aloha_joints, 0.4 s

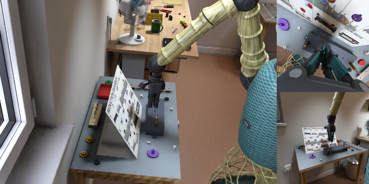R joints 157 -12 -9 123 23 -38 -19, 601 -236 147, -1 0 -100, -7 -100 0, 5. Torso joints 454. Camera 1021 1069 1123, -21 -81 -55, -98 21 7
[2.740, -0.204, -0.162, 2.149, 0.410, -0.668, -0.336, 0.04, 0.454]

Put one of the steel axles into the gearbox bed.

[2.712, -0.193, -0.155, 2.157, 0.416, -0.626, -0.341, 0.00, 0.454]
